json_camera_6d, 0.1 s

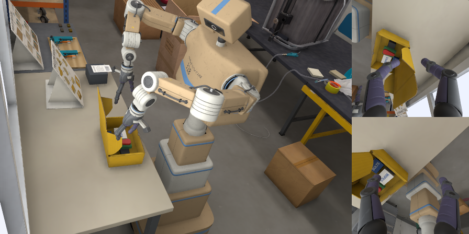R -266 -113 1604, -18 80 58, 43 -46 78, 126, tips 0 -75 146, 0 74 147. L -206 69 1247, -41 61 68, -62 35 -70, 47, tips 0 32 146, 0 -32 146. Base. Camera 1942, 21 -75 -62
{"right": {"position": [-0.266, -0.113, 1.604], "rotation": [-0.886, -0.387, 0.255, 0.426, -0.464, 0.777], "gripper": 0.126, "thumb": [0.000, -0.075, 0.146], "index": [0.000, 0.074, 0.147]}, "left": {"position": [-0.206, 0.069, 1.247], "rotation": [0.666, 0.708, -0.234, -0.622, 0.354, -0.698], "gripper": 0.047, "thumb": [0.000, 0.032, 0.146], "index": [0.000, -0.032, 0.146]}, "base": [0.000, 0.000, 0.000]}

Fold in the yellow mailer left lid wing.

{"right": {"position": [-0.250, -0.091, 1.603], "rotation": [-0.936, -0.328, 0.125, 0.290, -0.522, 0.802], "gripper": 0.126, "thumb": [0.000, -0.075, 0.146], "index": [0.000, 0.074, 0.147]}, "left": {"position": [-0.197, 0.090, 1.288], "rotation": [0.721, 0.669, -0.182, -0.559, 0.406, -0.723], "gripper": 0.038, "thumb": [0.000, 0.028, 0.146], "index": [0.000, -0.027, 0.146]}, "base": [0.000, 0.000, 0.000]}
